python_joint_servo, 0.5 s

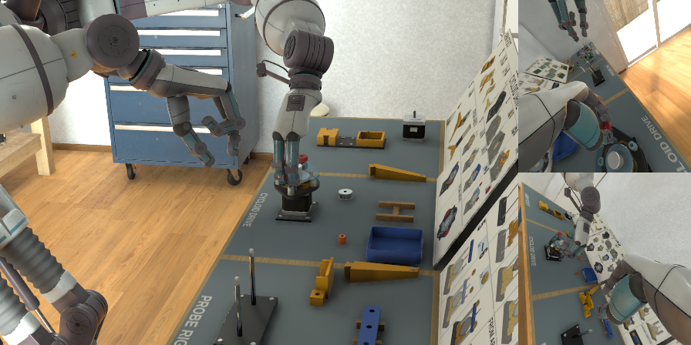R joints 86 86 -48 130 78 -52 3, 615 -333 258, 32 -7 -95, 73 65 20, 11, tips 22 36 153, 23 81 155, 9 54 92. L joints 125 31 -106 99 115 -44 -34, 681 -65 111, 0 0 -100, 0 100 0, 16, tips 22 -39 153, 34 -75 154, 8 -75 154. Torso joints 442. Base. Camera 950 -1467 691, -21 90 -37, 98 22 -4
right.servo_j([1.501, 1.496, -0.839, 2.271, 1.364, -0.909, 0.054])
right.gripper.move(0.011)
right.move_thumb(0.022, 0.036, 0.153)
right.move_index(0.023, 0.081, 0.155)
right.move_middle(0.009, 0.054, 0.092)
left.servo_j([2.175, 0.546, -1.855, 1.728, 2.006, -0.769, -0.593])
left.gripper.move(0.016)
left.move_thumb(0.022, -0.039, 0.153)
left.move_index(0.034, -0.075, 0.154)
left.move_middle(0.008, -0.075, 0.154)
torso.move(0.442)
base.move(0.000, 0.000, 0.000)

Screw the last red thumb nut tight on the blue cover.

right.servo_j([1.500, 1.497, -0.840, 2.271, 1.364, -0.906, 0.054])
right.gripper.move(0.012)
right.move_thumb(0.022, 0.035, 0.153)
right.move_index(0.023, 0.080, 0.155)
right.move_middle(0.008, 0.054, 0.093)
left.servo_j([2.039, 0.369, -1.675, 1.408, 2.234, -1.395, -1.509])
left.gripper.move(0.001)
left.move_thumb(0.021, -0.053, 0.149)
left.move_index(0.033, -0.069, 0.152)
left.move_middle(0.008, -0.069, 0.151)
